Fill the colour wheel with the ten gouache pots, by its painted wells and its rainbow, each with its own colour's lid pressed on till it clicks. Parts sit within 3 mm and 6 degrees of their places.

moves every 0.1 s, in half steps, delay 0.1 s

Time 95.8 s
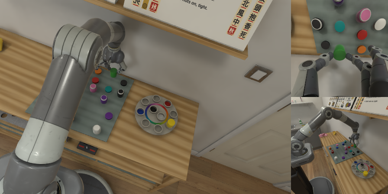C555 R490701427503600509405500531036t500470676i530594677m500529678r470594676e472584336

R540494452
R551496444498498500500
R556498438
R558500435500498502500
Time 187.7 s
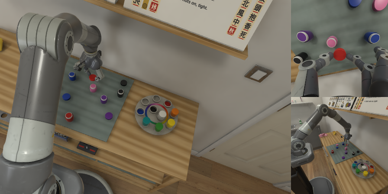C555 R460708413500600500418500558038t500469676i530609669m500530678r470612668e454579336

R473500422500488500500
R473498422500486500500t500504499i500499501m500495499r500500499
R473498422498486500500t500503499m500496499
R475500422498486500500
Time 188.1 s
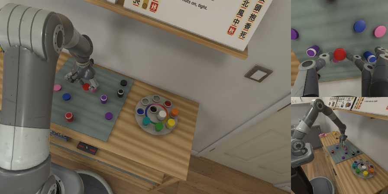C555 R454708396501600501413500549038t500470676i530610669m500530678r470615665e453569328

R475500420498486500500i500500499r500495503e486466462
R474498418498486500500i500501499
R473498422498486500500
R475500426498488500500
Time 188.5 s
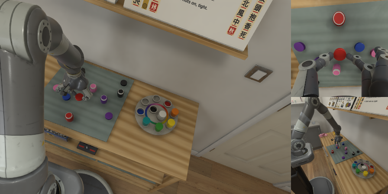C555 R449708378501600500408501539038t500470675i530609668m500530678r470611667e450561319

R476500431498488502500
R477500437500488500500
R480500445500492500500
R483500454
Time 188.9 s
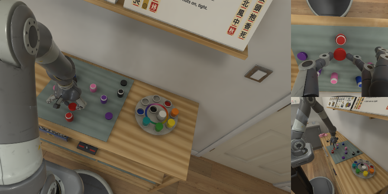C555 R443708363501600501405501531038t500470675i530610668m500530678r470610668e449555311

R488504462
R491508473
R492510481
R497510492
